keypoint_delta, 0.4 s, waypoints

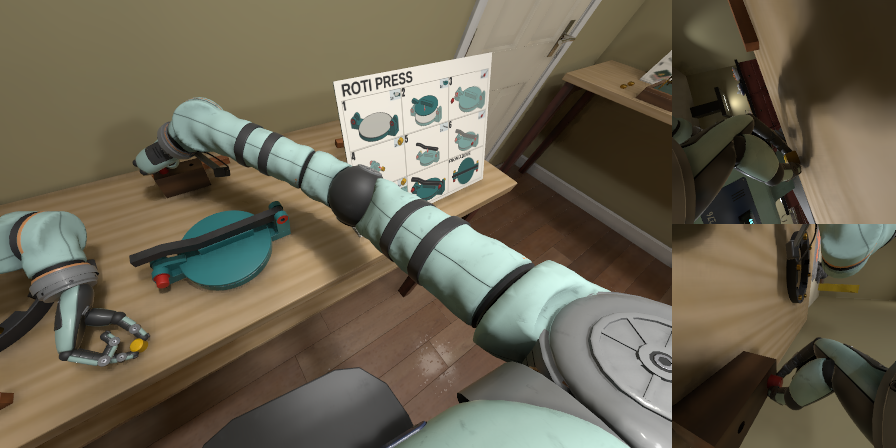R -353 368 415, -41 71 57, -81 0 -59, 5, tips 13 27 104, 13 52 105, 5 37 59. L -277 426 77, 81 57 -13, 16 -1 99, 5, tips 13 -26 104, 13 -50 105, 5 -37 60. Base. Camera 438, 6 79 61, 100 -7 0

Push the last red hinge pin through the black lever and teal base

R501491501494500496502500501t501514495i502487495m500500496 L500500500499500495501500505t502484494i503514494m500500495 B500500500
